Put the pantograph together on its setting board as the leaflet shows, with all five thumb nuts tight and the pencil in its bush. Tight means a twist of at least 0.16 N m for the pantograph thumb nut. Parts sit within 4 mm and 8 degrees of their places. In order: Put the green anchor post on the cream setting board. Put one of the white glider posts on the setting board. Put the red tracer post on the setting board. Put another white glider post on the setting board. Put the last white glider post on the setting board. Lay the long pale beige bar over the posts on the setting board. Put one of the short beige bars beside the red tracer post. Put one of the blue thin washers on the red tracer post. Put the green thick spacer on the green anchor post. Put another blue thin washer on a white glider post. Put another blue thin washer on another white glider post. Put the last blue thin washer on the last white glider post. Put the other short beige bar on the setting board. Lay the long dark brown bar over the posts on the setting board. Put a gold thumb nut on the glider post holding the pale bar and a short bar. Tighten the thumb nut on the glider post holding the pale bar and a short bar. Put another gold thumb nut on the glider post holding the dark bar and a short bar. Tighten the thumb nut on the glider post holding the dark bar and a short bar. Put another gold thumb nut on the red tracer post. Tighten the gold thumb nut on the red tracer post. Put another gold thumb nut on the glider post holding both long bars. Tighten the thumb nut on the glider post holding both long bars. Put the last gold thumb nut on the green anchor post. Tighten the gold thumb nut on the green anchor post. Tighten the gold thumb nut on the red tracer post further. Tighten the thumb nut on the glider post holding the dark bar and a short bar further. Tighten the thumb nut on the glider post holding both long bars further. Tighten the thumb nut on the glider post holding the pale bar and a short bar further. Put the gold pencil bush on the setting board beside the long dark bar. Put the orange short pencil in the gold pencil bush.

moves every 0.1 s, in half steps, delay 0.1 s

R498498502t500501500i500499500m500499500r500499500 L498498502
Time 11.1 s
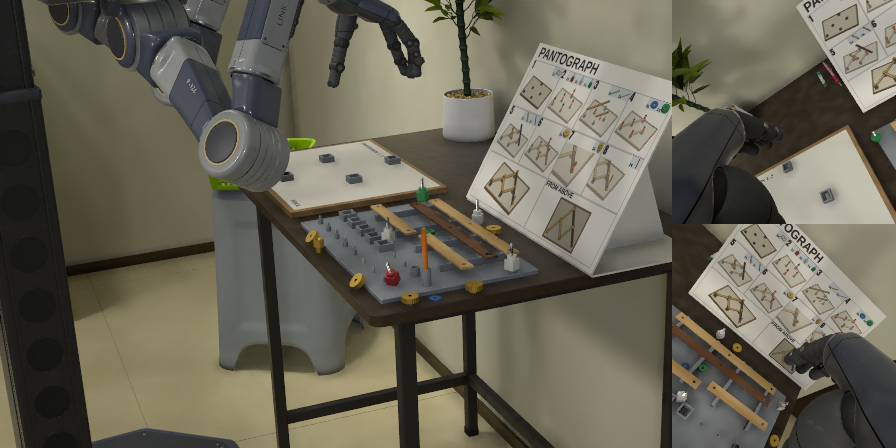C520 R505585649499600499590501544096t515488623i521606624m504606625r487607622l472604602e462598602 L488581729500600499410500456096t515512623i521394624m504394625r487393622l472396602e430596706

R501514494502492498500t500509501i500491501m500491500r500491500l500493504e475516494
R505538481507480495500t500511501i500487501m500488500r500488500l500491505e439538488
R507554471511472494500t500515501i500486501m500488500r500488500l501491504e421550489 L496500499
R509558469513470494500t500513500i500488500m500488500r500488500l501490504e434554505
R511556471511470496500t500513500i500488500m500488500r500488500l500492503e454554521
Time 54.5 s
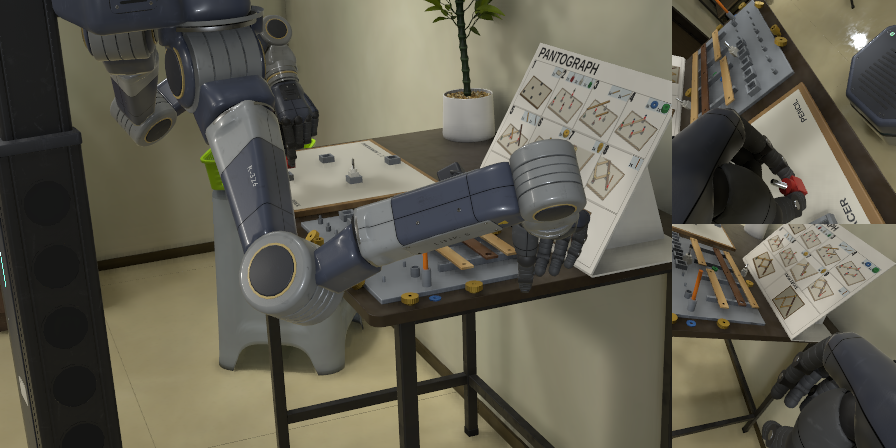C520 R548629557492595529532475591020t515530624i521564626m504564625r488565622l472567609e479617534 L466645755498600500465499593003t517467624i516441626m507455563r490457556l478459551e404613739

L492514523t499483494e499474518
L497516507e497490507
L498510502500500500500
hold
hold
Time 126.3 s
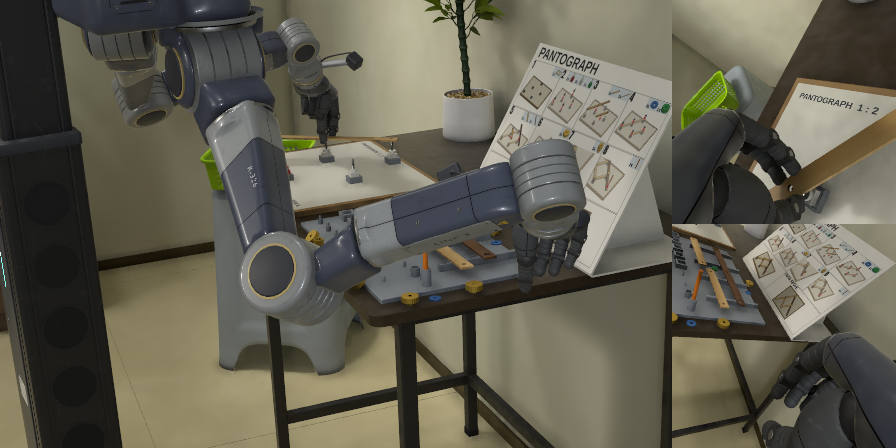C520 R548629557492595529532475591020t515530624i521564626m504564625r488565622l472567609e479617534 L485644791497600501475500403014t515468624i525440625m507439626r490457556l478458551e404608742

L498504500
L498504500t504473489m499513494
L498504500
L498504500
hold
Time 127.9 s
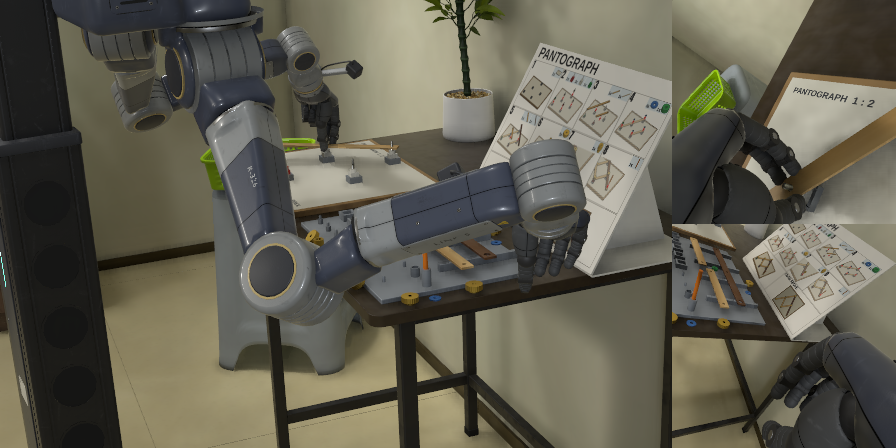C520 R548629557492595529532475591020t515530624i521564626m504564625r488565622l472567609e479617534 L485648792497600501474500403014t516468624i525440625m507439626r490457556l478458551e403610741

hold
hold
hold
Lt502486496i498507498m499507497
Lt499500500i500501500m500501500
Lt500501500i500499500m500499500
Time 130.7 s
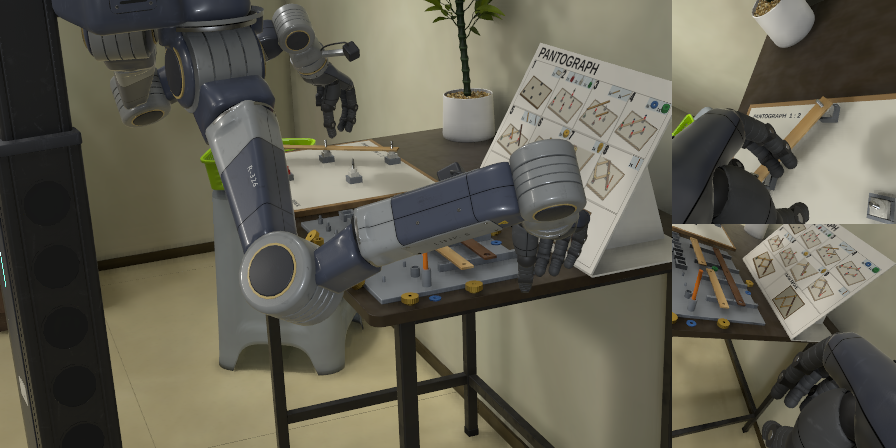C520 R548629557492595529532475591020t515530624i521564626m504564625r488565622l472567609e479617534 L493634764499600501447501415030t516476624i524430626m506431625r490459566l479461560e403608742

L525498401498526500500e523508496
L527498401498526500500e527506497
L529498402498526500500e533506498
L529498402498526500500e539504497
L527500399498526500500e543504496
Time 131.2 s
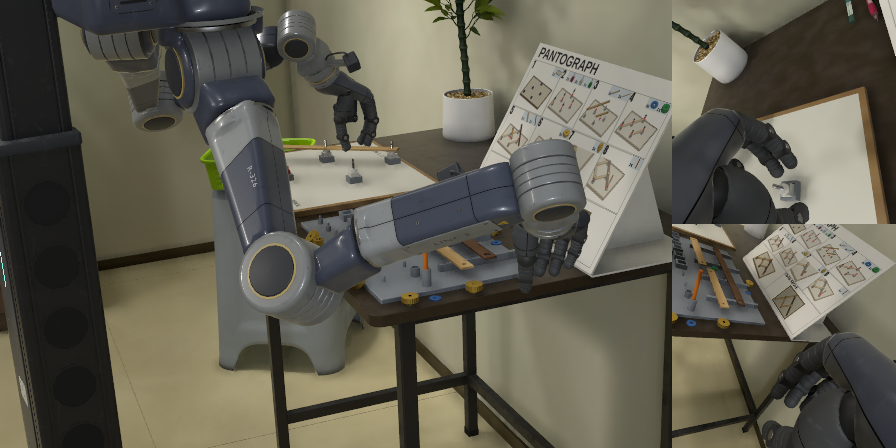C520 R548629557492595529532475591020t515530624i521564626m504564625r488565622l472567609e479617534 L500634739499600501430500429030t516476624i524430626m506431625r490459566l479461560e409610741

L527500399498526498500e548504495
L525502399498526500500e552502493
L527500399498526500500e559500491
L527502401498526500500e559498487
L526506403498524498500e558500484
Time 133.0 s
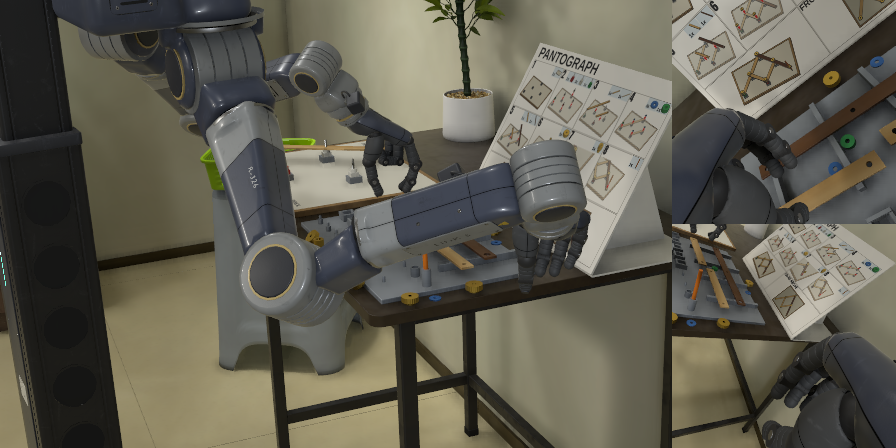C520 R548629557492595529532475591020t515530624i521564626m504564625r488565622l472567609e479617534 L513641689500600499406500466030t516476624i524430626m506431625r490459566l479461560e434613734

hold
hold
L498518502
L496536501498502498500
L496540501e478512498
L498534502
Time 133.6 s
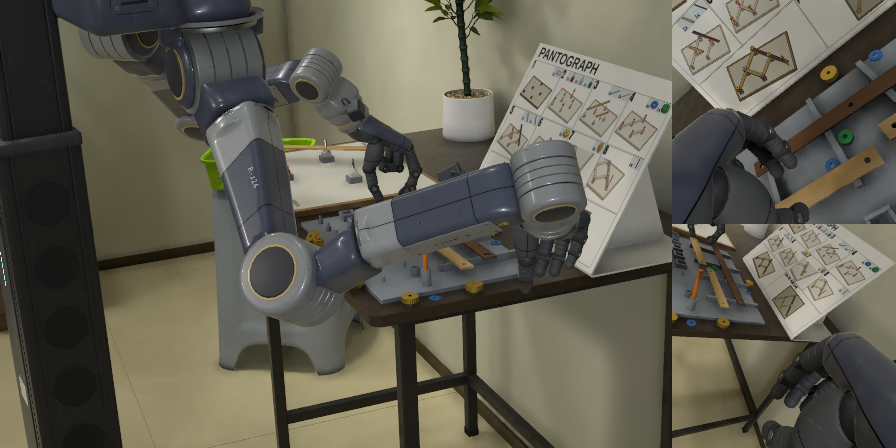C520 R548629556492595529532475591020t515530624i521564626m504564625r488565622l472567609e479617534 L513645690500600499406500466030t516476624i524430626m506431625r490459566l479461560e431615734

L500528502
L498522500
L498516500
L498512502
L498508502
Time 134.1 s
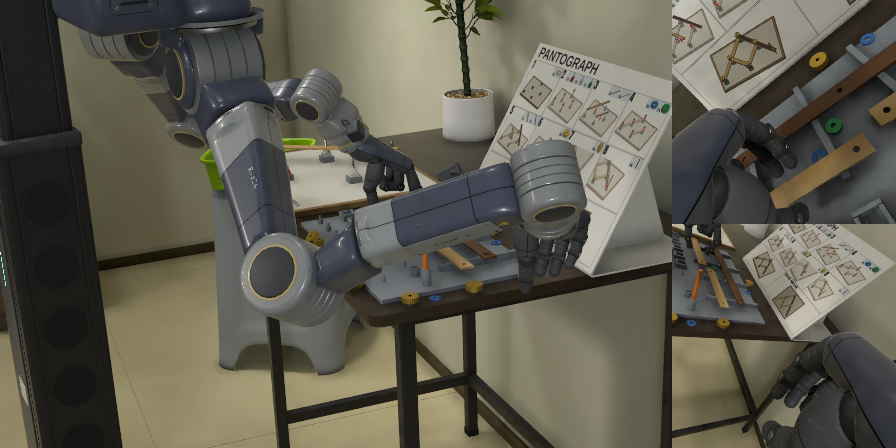C520 R548629557492595529532475591020t515530624i521564626m504564625r488565622l472567609e479617534 L513652690501600499406500467030t516476624i524430626m506431625r490459566l479461560e428618733

L498504500
hold
hold
Lt499496500i500505500m500504500
Lt499495500i500506500
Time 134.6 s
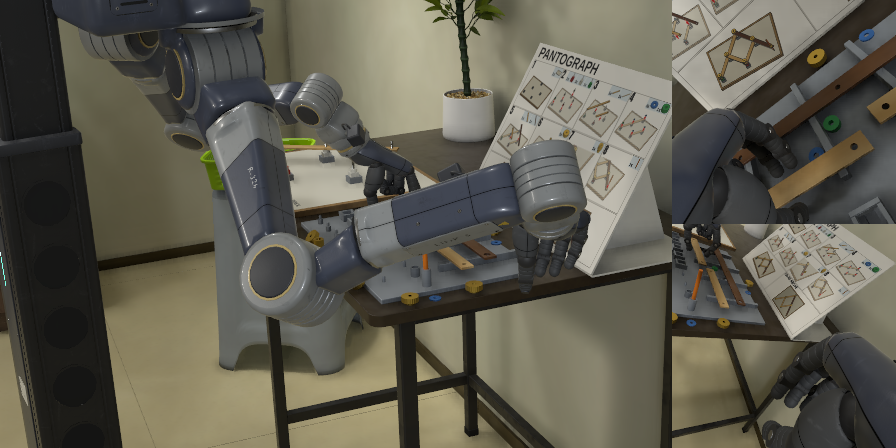C520 R548629557492595529532475591020t515530624i521564626m504564625r488565622l472567609e479617534 L513654690501600499406500466030t516476624i524430626m506431625r490459566l479461560e428618732

Li500506500m500504500
Lt500495500i500506500m500504500
Lt500496500i500506500m500504500
Lt500496500i500507499m500504500
Lt500501500i500501499m500505500
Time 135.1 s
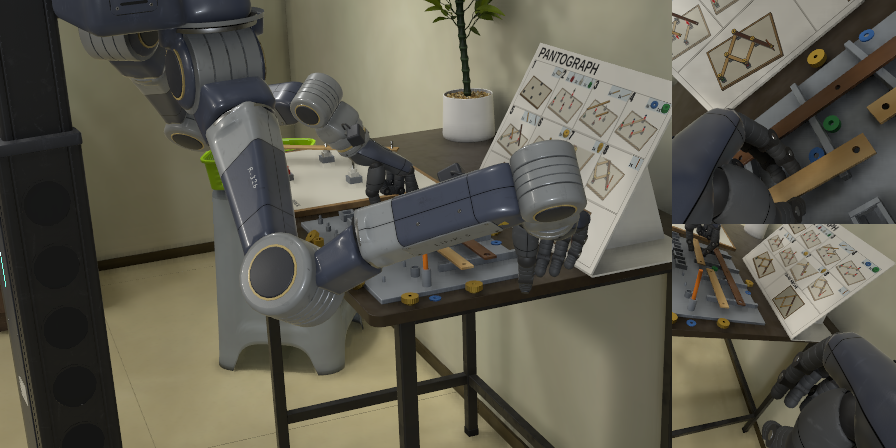C520 R548629557492595529532475591020t515530624i521564626m504564625r488565622l472567609e479617534 L513654690501600499406500466018t515470625i524438626m506437625r490459566l479461560e428618732

Lt501497499i500503499m499500500
Lt502486496i499507498m500504498r500500499l500500499
Lt503474491i498512496m499508496r500500497l501500497
Lt504469488i497516494m500512494
L498496502t503471489r500500497
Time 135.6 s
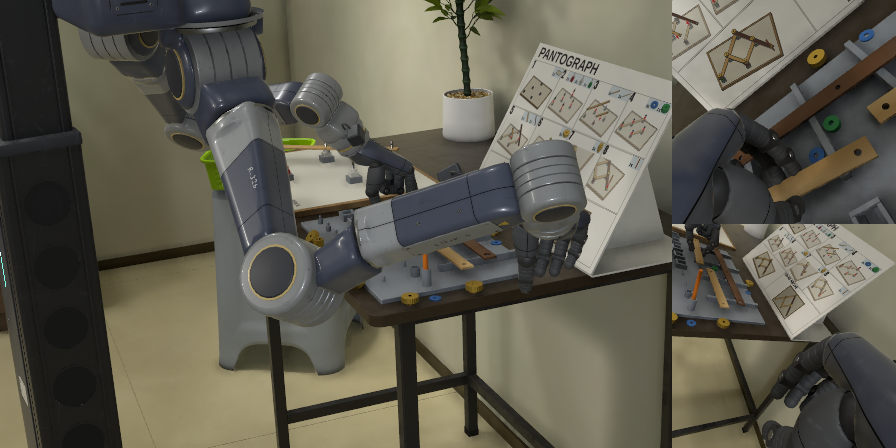C520 R548629557492595529532475591020t515530624i521564626m504564625r488565622l472567609e479617534 L513654690501600499406500466015t514469624i525440626m506438625r490459564l479461558e428618732

L498480502t504472489m499513494r500500497l501500497
L495458503500496500500
L492436513500486500500r500500497e523480508
L484428530500476500500r500500497l500500498e520476512
L471446556500468500500e493486513
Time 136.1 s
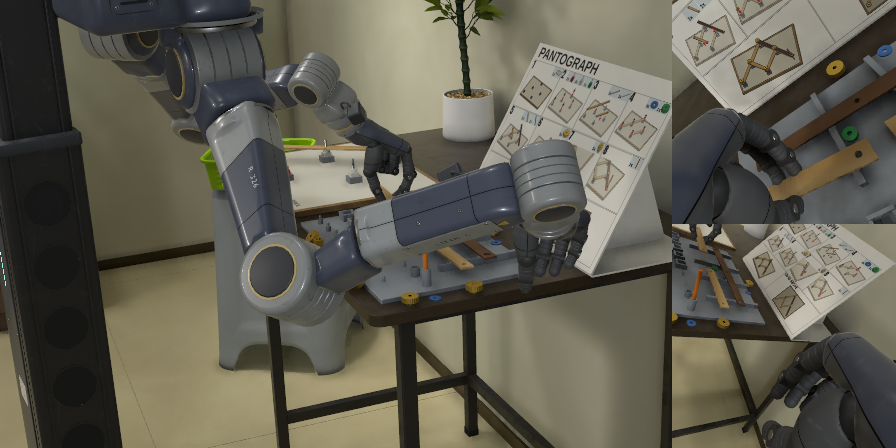C520 R548629557492595529532475591020t515530624i521564626m504564625r488565622l472567609e479617534 L512644692501600499408500460014t514469624i525440626m506438625r490460560l479461554e430616734

L461472580500464500500e461500513
L454488595498462500500r499499498l500499499e443506512
L453498597498464500500e440506507
L454500593500464500500e442506505
L454498591500464500500t505472489i496516494r500499499l500499499e447504502
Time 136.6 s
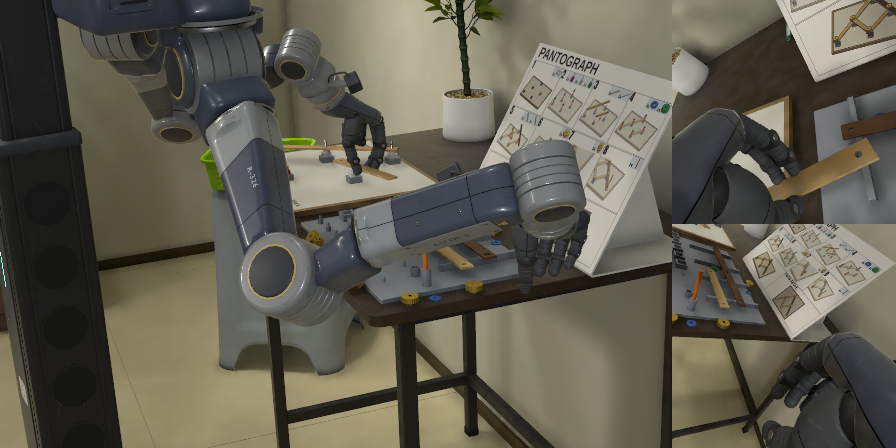C520 R548629557492595529532475591020t515530624i521564626m504564625r488565622l472567609e479617534 L502638715502600498427500432014t514469624i525440626m506438625r490459557l479460552e420615737

L454498593500464500500e451504499
L456500595500462500500e456502498
L456500595500462500500r500498499l500499499e460498499
L454500593502464500500e464498499
L455500587502466500500e470498498
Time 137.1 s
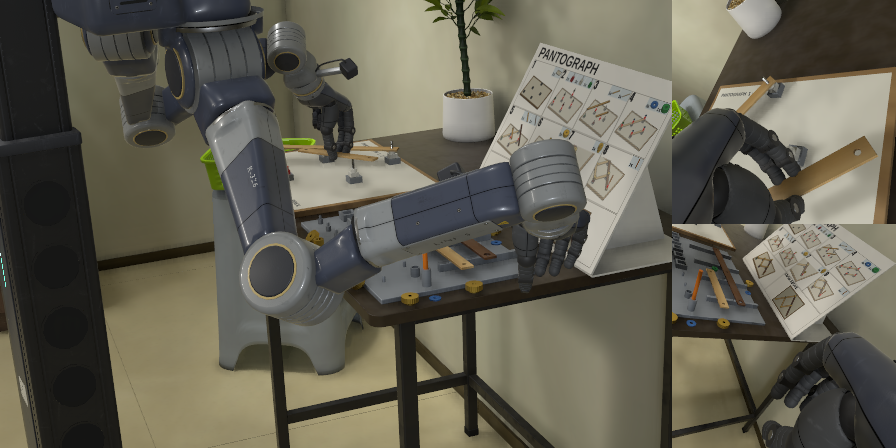C520 R548628557492595529532475591020t515530624i521564626m504564625r488565622l472567609e479617534 L491638738503600498452500412014t514469624i524440626m506439625r490458556l478459551e406616737

L461502580500468500500e476498498
L470506564500474500500e484498497
L477510545500482500500
L487514526500490500500
L494516511
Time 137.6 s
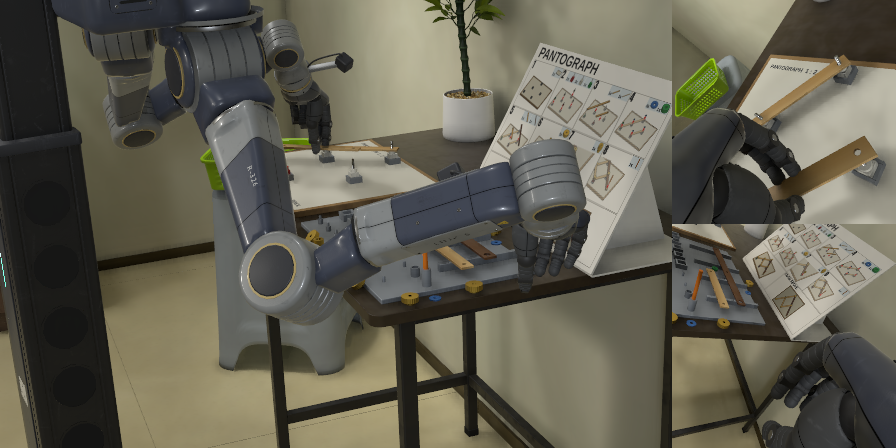C520 R548629557492595529532475591020t515530624i521564626m504564625r488565622l472567609e479617534 L482640758503600499477499403014t514469624i524440626m506439625r490457556l478458551e400616736

L498512502
L498504500502500500500
hold
hold
hold
hold
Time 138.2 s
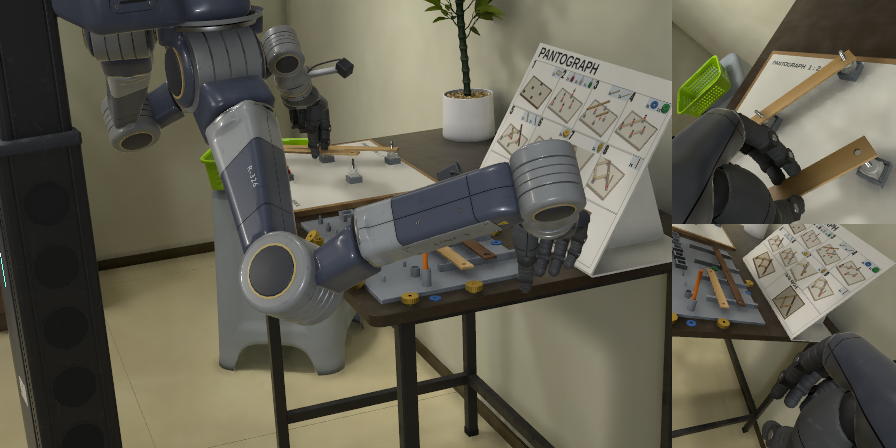C520 R548629557492595529532475591020t515530624i521564626m504564625r488565622l472567609e479617534 L482642759503600500478500402014t514469624i524440626m506439625r490457556l478458551e399617735

hold
L498498498
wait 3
L498502500498500498500
L498506500499500496500
L498510500499502496500
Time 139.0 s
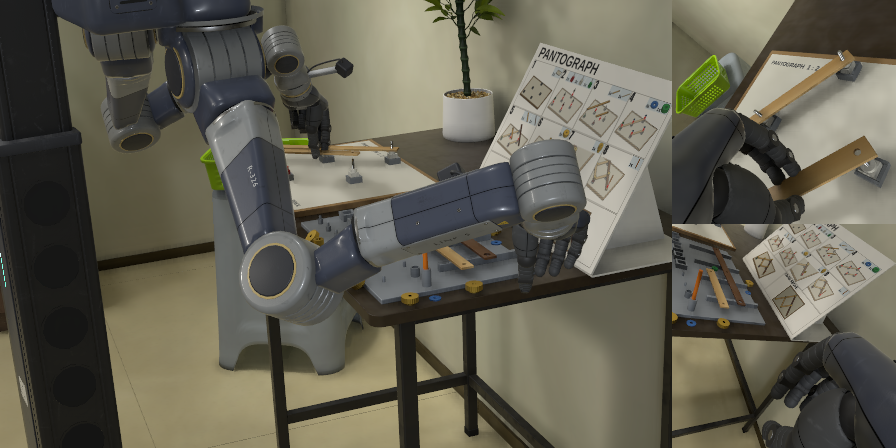C520 R548629557492595529532475591020t515530624i521564626m504564625r488565622l472567609e479617534 L482642759504600499478500403014t514469624i524440626m506439625r490457556l478458551e399617734

L496508499
L496506499500500498500
L498504500
L498504500
L498504502
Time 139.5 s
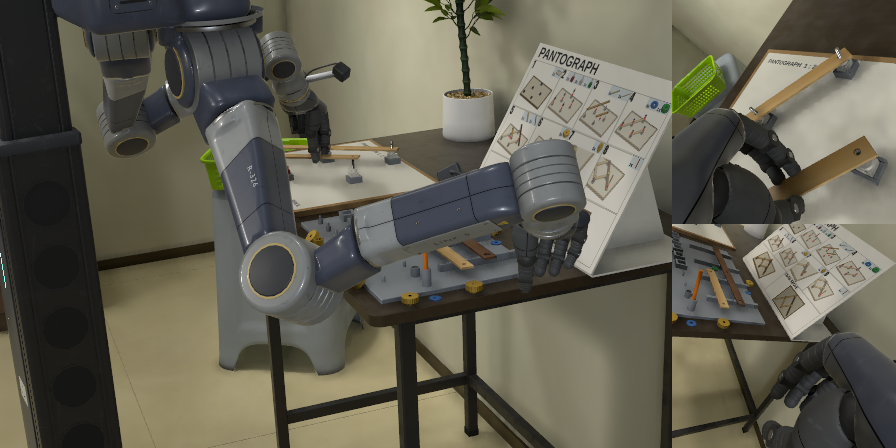C520 R548629557492595529532475591020t515530624i521564626m504564625r488565622l472567609e479617534 L482644759506600499477500403014t514469624i524440626m506439625r490457556l478458551e397619732

L498504502
L498504500
L498504500
hold
L498500500
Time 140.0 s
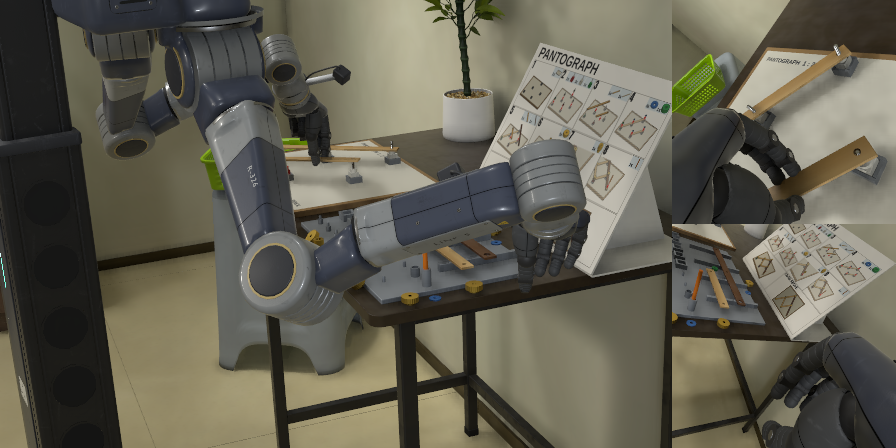C520 R548629557492595529532475591020t515530624i521564626m504564625r488565622l472567609e479617534 L482645759506600499477500403014t514469624i524440626m506439625r490457556l478458551e397619732

L498500500t503472489
hold
hold
L498502500
L498504500
L500506500
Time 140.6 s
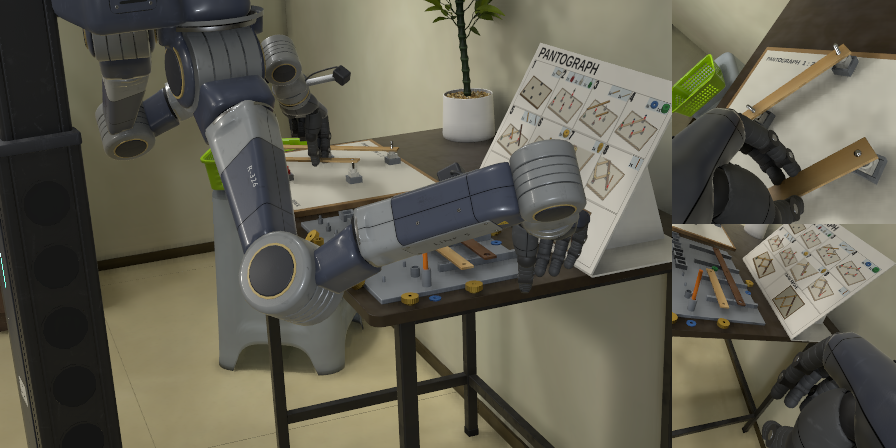C520 R548629557492595529532475591020t515530624i521564626m504564625r488565622l472567609e479617534 L482646759506600499477500403014t514469624i524440626m506439625r490457556l478458551e397620731

L500508500
L498508500
L496508501
L498508500
L498508500
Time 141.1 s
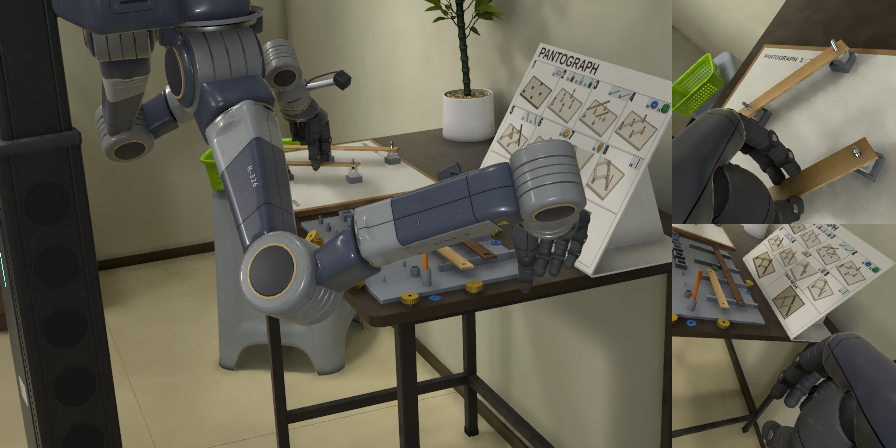C520 R548629557492595529532475591020t515530624i521564626m504564625r488565622l472567609e479617534 L482648759506600499477500403014t514469624i524440626m506439625r490457556l478458551e396620730

Le497496506
hold
hold
hold
Lt504476491i498514495m500510495
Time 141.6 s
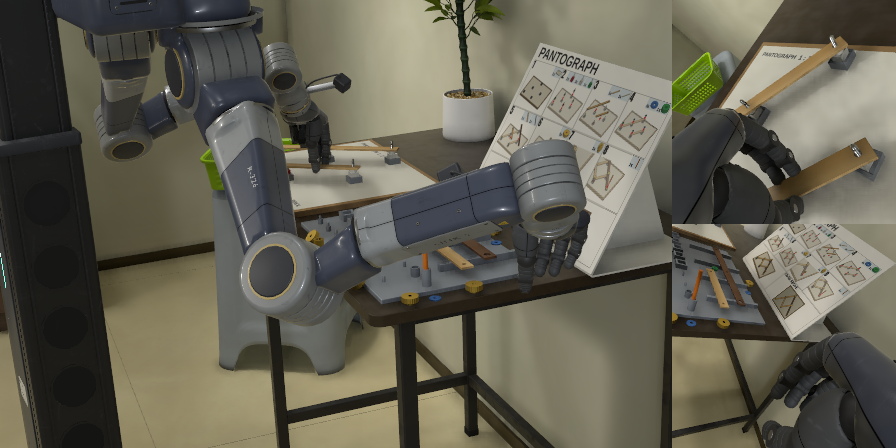C520 R548629557492595529532475591020t515530624i521564626m504564625r488565622l472567609e479617534 L482649759506600499477500403014t514469624i524440626m506439625r490457556l478458551e396620731

Lt501490497i499506498m500504498
Lt500501500i500499500m500499500
Lt500502500i499498500m500498500
Lt500503500i500497500m500497500
Lt500503500i500496500m500496500
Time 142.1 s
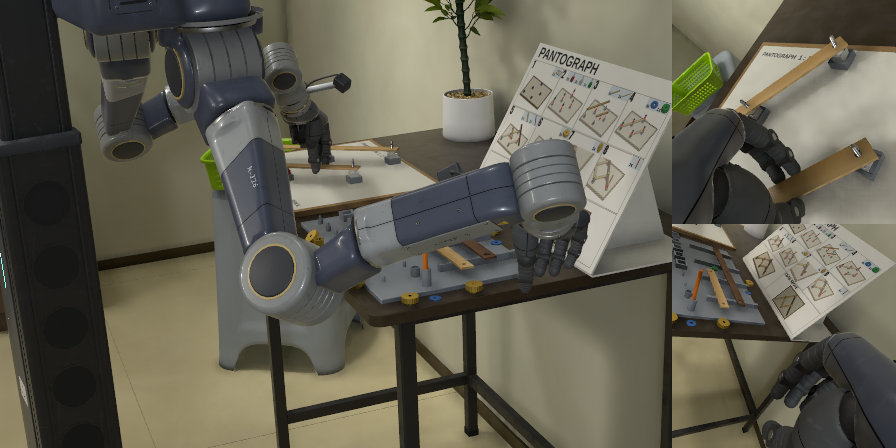C520 R548629557492595529532475591020t515530624i521564626m504564625r488565622l472567609e479617534 L482649759506600499477500403019t514471624i524438626m506437625r490457556l478458551e396620731

Lt501506500i500491500m500493501r500502504l500501503
Lt501504500i500493500m500495501r500501503
Lm500497500r500502507l501502506
Lr500500504l500501503
Lr500500504l500500503
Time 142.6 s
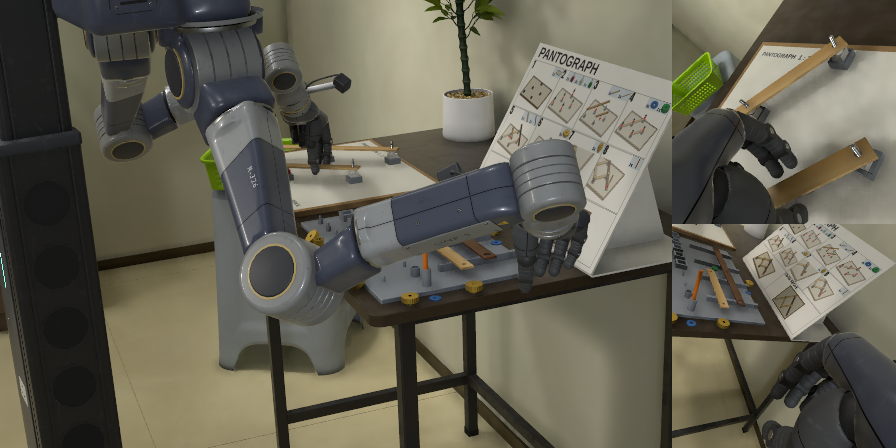C520 R548629557492595529532475591020t515530624i521564626m504564625r488565622l472567609e479617534 L482649759506600499477500403031t514476624i524430626m506431625r490458560l478459554e396620731

Lr500500502l500500502
Li500500499r500500502
hold
Lr500500502l501500501
L498498500r500501501
L501478496500502500500r500501501
L504454489r500501501l500501501
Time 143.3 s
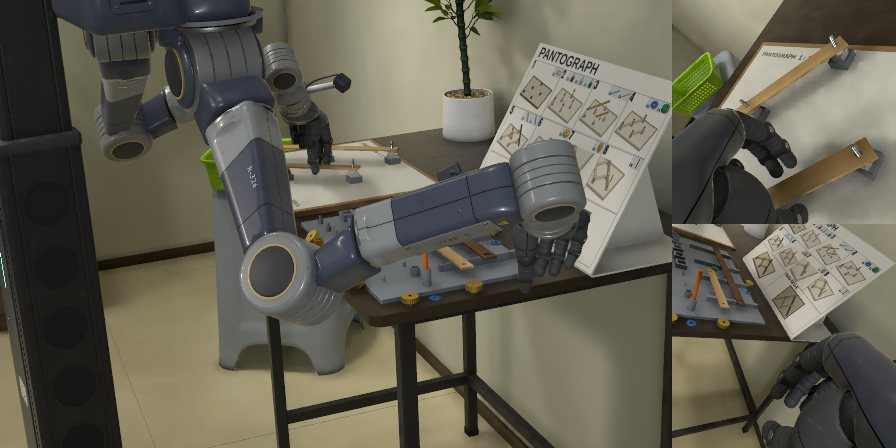C520 R548629557492595529532475591020t515530624i521564626m504564625r488565622l472567609e479617534 L482649759506600499477500403031t514476624i524430625m506430625r490459565l479460558e396620731

L517450464500502502500
L533458435500504502500
L544474417500506502500e566490516
L547488411502506502500e570494509
L546498409502506502500e573498501
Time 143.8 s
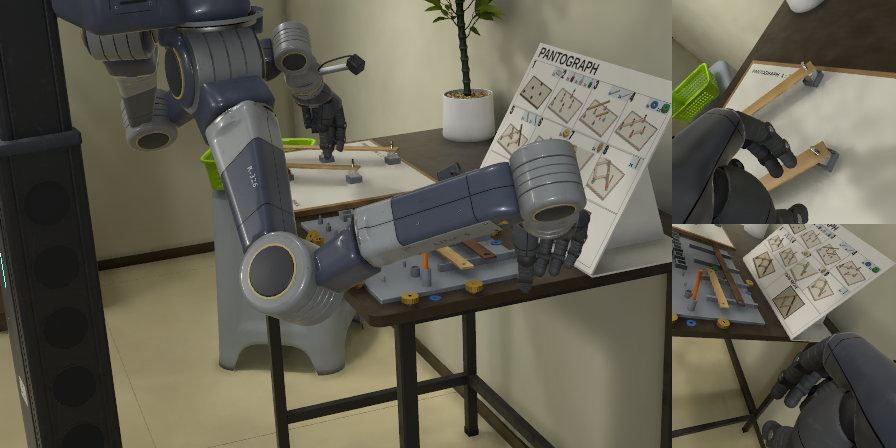C520 R548629557492595529532475591020t515530624i521564626m504564625r488565622l472567609e479617534 L488639746504600499474500403031t514476624i524430625m506430625r490460566l478461559e407617735

L546502409500506500500e577502492
L548500409500508500500e582500487
L548498407500508502500e585496481
L548498407500506502500e588492476
L546498409500506502500e590470486
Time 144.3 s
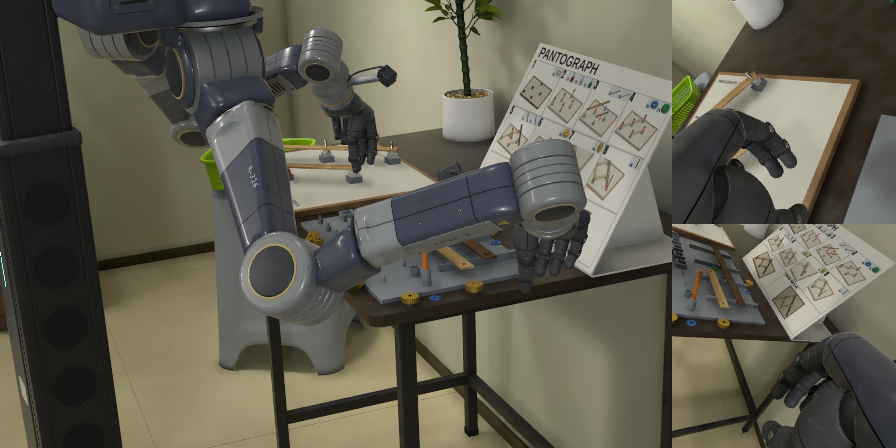C520 R548628557492595529532475591020t515530624i521564626m504564625r488565622l472567609e479617534 L503638718503600500467500406031t514476624i524430625m506430625r490460566l478461559e429617733

L546498409500506500500e592446497
L547500411500506500500e592442489
L545506413500506502500e582464466
L543512414498506502500e568486450
L533524433498506500500e543502455
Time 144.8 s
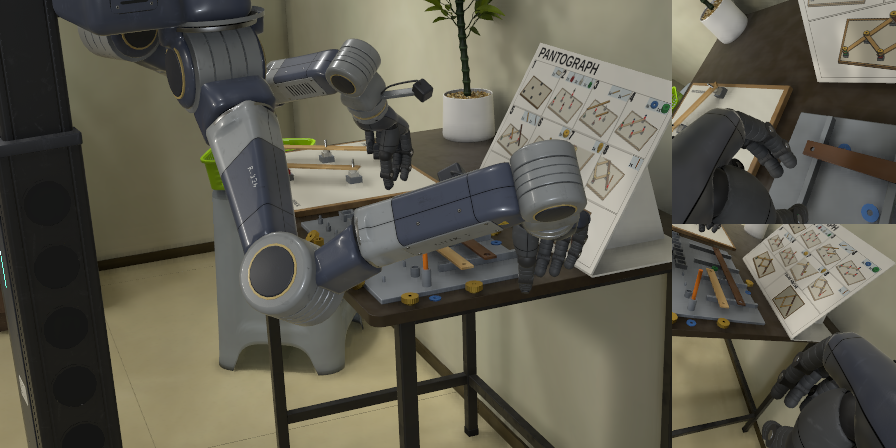C520 R548629557492595529532475591020t515530624i521564626m504564625r488565622l472567609e479617534 L516639694501600500462500407031t514476624i524430625m506430625r490460566l478461559e453606727

L520536459500506500500e520510471
L508538481e503512484
L501532494e495512493
L498518500
hold
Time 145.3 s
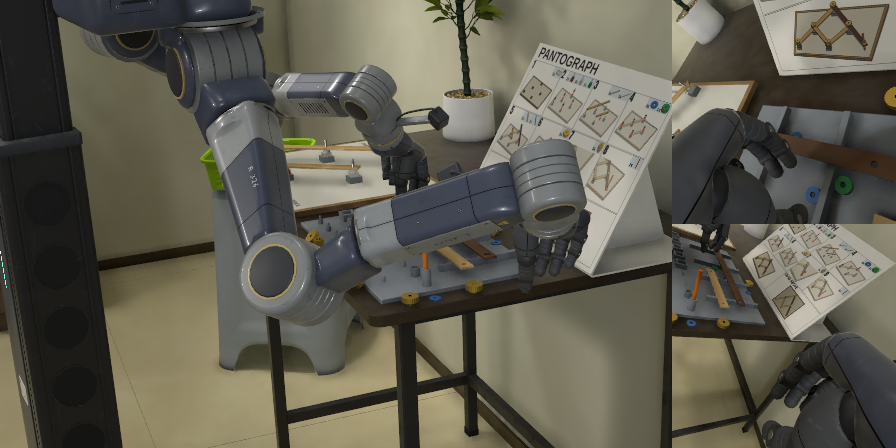C520 R548629557492595529532475591020t515530624i521564626m504564625r488565622l472567609e479617534 L520648685500600500459500409031t514476624i524430625m506430625r490460566l478461559e459608720

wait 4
L497498504
hold
hold
hold
Lt502499500i500498501
Lt524488499i501488501m501490503r500501503l500500501
